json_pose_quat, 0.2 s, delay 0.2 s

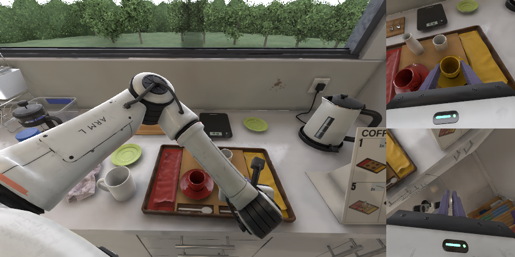R 326 -302 148, 14 -5 -99, -31 -95 0, 10. L 482 34 50, 68 21 -70, 29 -96 0, 63. Base. Head 26 39. Camera 147 37 525, 70 34 -63, 44 -90 0
{"right": {"position": [0.326, -0.302, 0.148], "rotation": [0.012, 0.985, -0.155, 0.073], "gripper": 0.010}, "left": {"position": [0.482, 0.034, 0.050], "rotation": [0.057, -0.912, -0.137, -0.384], "gripper": 0.063}, "base": [0.000, 0.000, 0.000], "head": [0.451, 0.680]}

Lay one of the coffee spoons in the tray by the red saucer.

{"left": {"position": [0.480, 0.033, 0.055], "rotation": [0.057, -0.912, -0.136, -0.383], "gripper": 0.076}}
